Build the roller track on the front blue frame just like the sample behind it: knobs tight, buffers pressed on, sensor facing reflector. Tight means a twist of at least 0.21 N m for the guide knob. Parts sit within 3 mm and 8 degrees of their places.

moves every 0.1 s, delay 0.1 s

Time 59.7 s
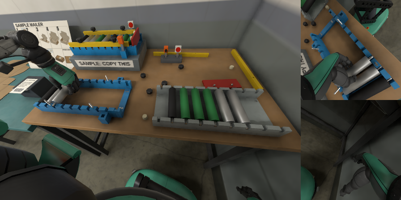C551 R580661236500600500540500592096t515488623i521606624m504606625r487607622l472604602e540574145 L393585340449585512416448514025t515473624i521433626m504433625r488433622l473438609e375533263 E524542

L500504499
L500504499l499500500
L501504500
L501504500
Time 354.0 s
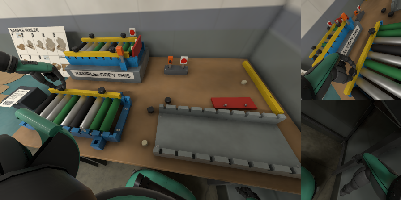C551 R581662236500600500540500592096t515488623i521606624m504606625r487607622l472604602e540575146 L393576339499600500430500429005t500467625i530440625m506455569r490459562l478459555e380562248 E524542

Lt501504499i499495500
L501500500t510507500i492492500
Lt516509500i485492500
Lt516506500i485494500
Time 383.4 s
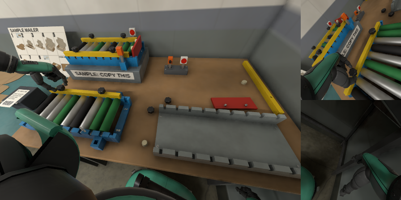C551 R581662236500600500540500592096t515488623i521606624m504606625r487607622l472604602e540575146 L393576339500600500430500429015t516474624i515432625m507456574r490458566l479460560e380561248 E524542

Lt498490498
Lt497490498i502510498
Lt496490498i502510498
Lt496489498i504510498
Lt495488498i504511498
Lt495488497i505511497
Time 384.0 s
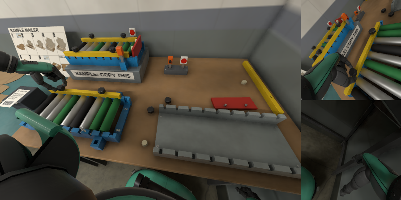C551 R581662236500600500540500592096t515488623i521606624m504606625r487607622l472604602e540575146 L393576339500600500430500429013t514473625i517433625m507456574r490458566l479460560e380561248 E524542

Lt494487497i504512497
hold
Li501510497
Lt491500499i503498500
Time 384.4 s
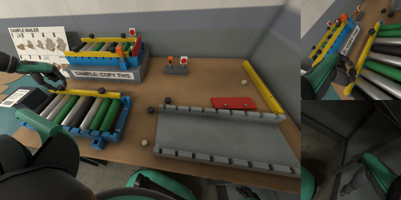C550 R580662236500600500540500592096t515488623i521606624m504606625r487607622l472604602e540575146 L393576339500600500430500429011t511472625i524436625m507456574r490458566l479460560e380562248 E524542

Lt490502499i504495500
Lt494503499i502494500
Lt502504500i496494500
Lt509504500i490496500
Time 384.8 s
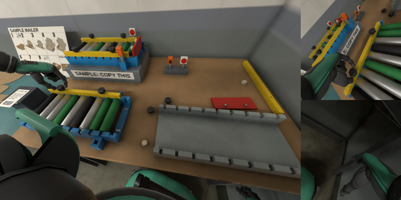C551 R581662236500600500540500592096t515488623i521606624m504606625r487607622l472604602e540575146 L393576339500600500430500429014t502473624i528432625m507456574r490458566l479460560e380561248 E524542

Lt513503500i488497500
Lt510501500i491500500
Lt506496500i496505500
Lt502490499i500510499
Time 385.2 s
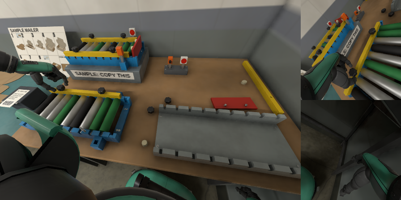C551 R581662236500600500540500592096t515488623i521606624m504606625r487607622l472604602e540575146 L393576339500600500430500429020t515477624i515428625m507456574r490458566l479460560e380561248 E524542

Lt501487498i502513498
Lt498489498
hold
Lt497490498i502510498
hold
Lt497490498i503510498
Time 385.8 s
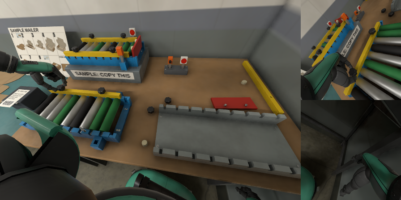C551 R581662236500600500540500592096t515488623i521606624m504606625r487607622l472604602e540575146 L393576339500600500430500429013t515473625i516433625m507456574r490458566l479460560e380561248 E524542

Lt496490497i503510497
Lt496489497i503510497
hold
Lt496489498
Lt496501500i502499500
Lt495504500i502496500
Li502495500
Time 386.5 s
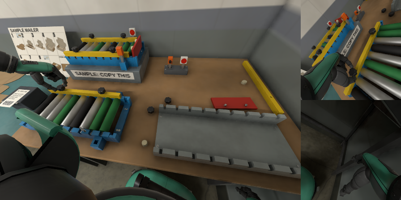C551 R581662236500600500540500592096t515488623i521606624m504606625r487607622l472604602e540575146 L393576339500600500430500429015t512473625i520432625m507456574r490458566l479460560e380561248 E524542

Lt500503500i500496500
Lt504502500i497498500
Lt506502500i494499500
Lt506501500
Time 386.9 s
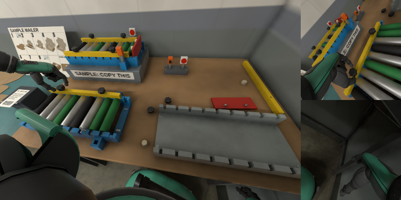C551 R581662236500600500540500592096t515488623i521606624m504606625r487607622l472604602e540575146 L393576339500600500430500429020t512477625i519428625m507456574r490458566l479460560e380561248 E524542

Lt504497500i497503500
Lt502491499i500509499
Lt500487498i501513498
Lt498489498i502512498
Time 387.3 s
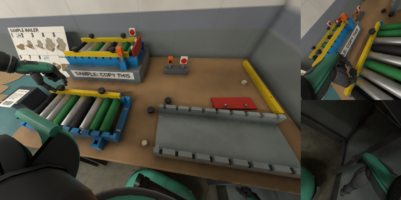C551 R581662236500600500540500592096t515488623i521606624m504606625r487607622l472604602e540575146 L393576339500600500430500429015t517473625i515432625m507456574r490458566l479460560e380561248 E524542

hold
Lt497490498
hold
hold
Lt497490497
Li502510497
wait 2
Lt499490498i501509498
Lt498495499i501504499
Lt497502500i501497500
Lt497505500i502495500
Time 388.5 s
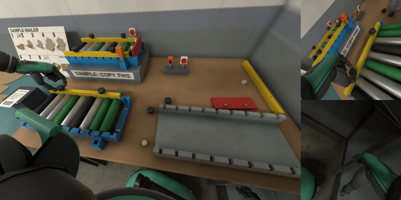C551 R581662236500600500540500592096t515488623i521606624m504606625r487607622l472604602e540575146 L393576339500600500430500429014t515473625i516432625m507456574r490458566l479460560e380561248 E524542

Li501496500
Lt500503500i499497500
Lt501501500
Lt502500500i498499500
Lt500501500i500501500
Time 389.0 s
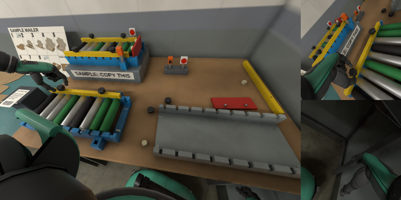C551 R581662236500600500540500592096t515488623i521606624m504606625r487607622l472604602e540575146 L393576339500600500430500429021t514477625i516428625m507456574r490458566l479460560e380561248 E524542

Lt501501500i499501500r500501500
Lm500501500l500501500
hold
L500496500500497500500
L500492500500492500500
L500489500500489500500
L500489500500488500500
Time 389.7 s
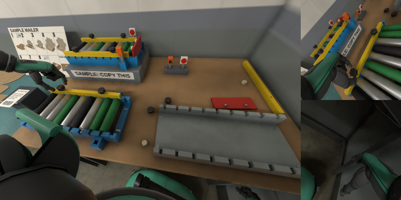C551 R581662236500600500540500592096t515488623i521606624m504606625r487607622l472604602e540575146 L393575339500600500434500425021t515478625i515428625m507457574r490459566l478461560e380561248 E524542

L500492500500492500500
hold
hold
hold
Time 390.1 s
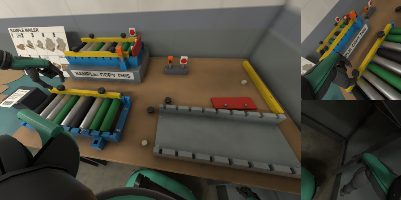C551 R581662236500600500540500592096t515488623i521606624m504606625r487607622l472604602e540575146 L393572339500600500443500418021t515478625i515428625m507457574r490459566l478461560e380561247 E524542

Lt500502500i500498501m499500502
Lt500510502i501491502m499498516
Lt500521501i502478502m498481539
Lt501525499i506472499m499452546
Lt501523497i506479497m501443532
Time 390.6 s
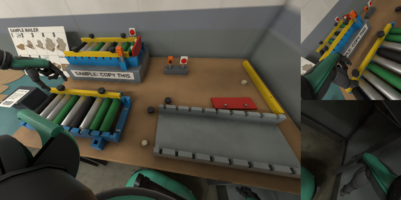C551 R581662236500600500540500592096t515488623i521606624m504606625r487607622l472604602e540575146 L393572339500600500443500418048t515493626i517411628m505448604r490459566l478461560e380561247 E524542

Li506488497m502457511
Lt500508498
Lm500493499
Lt500496501i500503501m500501500
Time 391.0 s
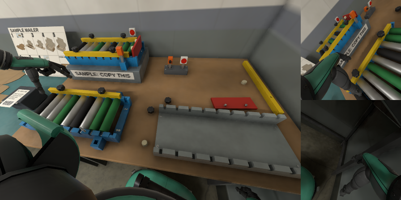C551 R581662236500600500540500592096t515488623i521606624m504606625r487607622l472604602e540575146 L393572339500600500443500418096t515512623i524394624m506396625r490459566l478461560e380561247 E524542

L500501500t500489501i500509501m500508500
L500504500t500484501i500511501m500513500
L500506500t500487500i500512500m500513500
L499506500t499488500i500511500m500512500
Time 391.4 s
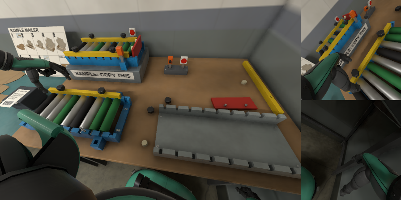C551 R581662236500600500540500592096t515488623i521606624m504606625r487607622l472604602e540575146 L393573339500600500443500418079t516499624i523405626m506405625r490459566l478461560e380561246 E524542

L499506500t499487500i500511500m500512500
L500506500t500488500i500511500m500512500e502505499
L501505500t500495500i500511500m500506500
L501505500t500497500i500505500m500505500
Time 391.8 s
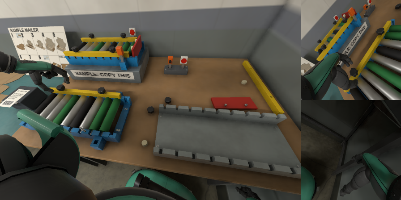C551 R580662236500600500540500592096t515488623i521606624m504606625r487607622l472604602e540575146 L393575339500600500443500418050t515484624i523419626m506421625r490459566l478461560e380562246 E524542

L500504500t500502500i500500499m501500500
Lt500495500i500502500m500503500r500500499l500500499
Lt500498500r500501500l501500500
Lt500496500
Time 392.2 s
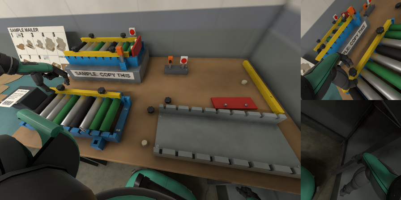C551 R580662236500600500540500592096t515488623i521606624m504606625r487607622l472604602e540575146 L393577339500600500443500418044t515482624i523423625m506423625r490459566l478461559e380562245 E524542

Lt500499500
Lt500496500i500506500m500505500
Lt500496500
Lt500496500i500506500m500505500
Lt500496500i500506500m500505500
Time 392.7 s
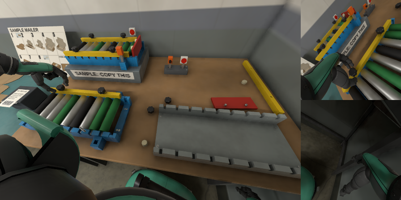C551 R580662236500600500540500592096t515488623i521606624m504606625r487607622l472604602e540575146 L393577339500600500443500418035t515478624i523429626m506428625r490460566l479461560e380562245 E524542

Lt500496500i500506500m500505500
Lt500496500i500506500m500505500
Lt500495500i500501499m500505500
Lt500497499i500504499m500501500
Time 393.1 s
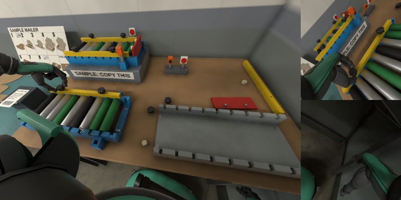C551 R580662236500600500540500592096t515488623i521606624m504606625r487607622l472604602e540575146 L393577339500600500443500418025t515474625i524434626m506434625r490460566l479461560e380562245 E524542

Lt501485495i499510497m500506497r500499498l500499498
Lt502476492i498514496m500510495r500500497l500500497
Lt502477493
Li498514496m500510496r500500497l500500497
Lt502475492i498516495m499511496r500500497
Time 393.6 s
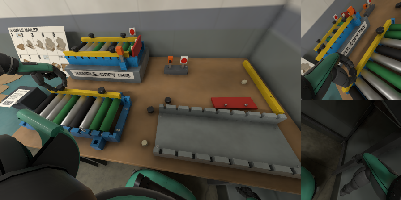C551 R580662236500600500540500592096t515488623i521606624m504606625r487607622l472604602e540575146 L393577339500600500443500418022t516472624i524435626m506435625r491460563l479461557e380562245 E524542

Lt502472490i497517494m499513495l501499498
Lt503469488i497518494m499514494r500500497l501499498
Ll500499498
Lr499500497l500500498
L500499500500502500500t503470488r499499498l500500498
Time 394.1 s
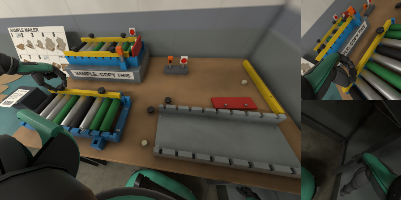C551 R580662236500600500540500592096t515488623i521606624m504606625r487607622l472604602e540575146 L393577339500600500443500418021t515472624i525436626m505435625r491460559l479460553e380562245 E524542

L499499499500505500500
L500500499500506500500
L500500500500507500500i496518493r500499499l500499499
L500499500500507500500
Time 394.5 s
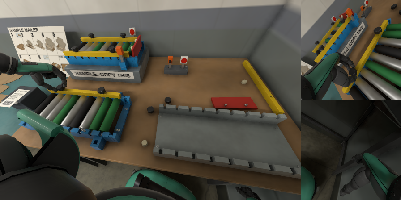C551 R580662236500600500540500592096t515488623i521606624m504606625r487607622l472604602e540575146 L393577339500600500438500421021t516471624i525436626m505435625r490459557l479460552e380562246 E524542

L500499499500507500500
L500499499500507500500t501470488r500498499l500499500
L501499499500507500500
L501499499500508500500
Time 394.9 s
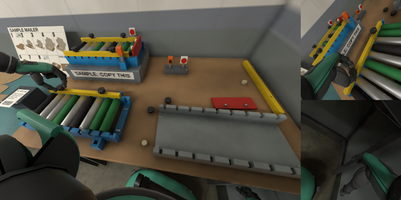C551 R580662236500600500540500592096t515488623i521606624m504606625r487607622l472604602e540575146 L392577339500600500431500428021t518471624i525436626m505436625r490458556l478459551e380561247 E524542

L501499499500508500500t499471488
L501499499500506500500
L501499499500504500500e501502504
L501499499500503500500
